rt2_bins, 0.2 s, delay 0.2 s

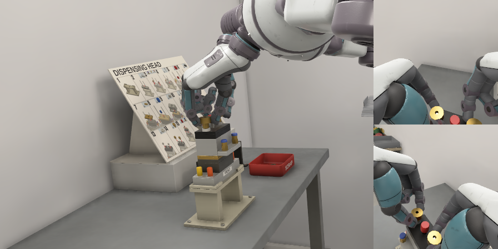R 801 247 230, -30 25 -92, 66 75 -1, 9, tips 21 37 153, 23 78 154, 9 54 91. L 782 317 232, 30 -27 -91, -66 -75 0, 8, tips 21 -38 153, 23 -79 154, 9 -54 90. Camera 199 1113 404, 61 -77 -18, -79 -60 -11

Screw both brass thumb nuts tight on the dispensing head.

0 127 127 128 128 127 76 255 128 128 128 128 127 128 128 128 126 129 128 127 127 129 77 255 128 127 128 128 128 128 128 128 126
